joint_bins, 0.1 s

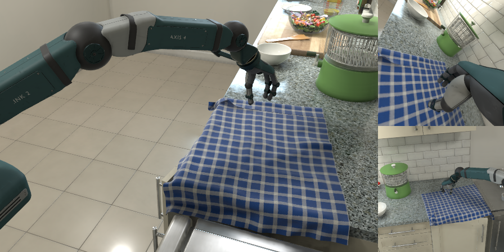R joints 45 57 43 41 -7, 621 -538 1028, -4 -7 -100, 78 -63 1, 47, tips 15 16 124, 22 78 125, 4 78 125. Torso joints 631. Camera -310 -640 1523, 79 27 -55, 33 -94 1

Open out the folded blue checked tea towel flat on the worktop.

123 131 124 130 125 124 128 128 128 128 128 128 128 128 128 128
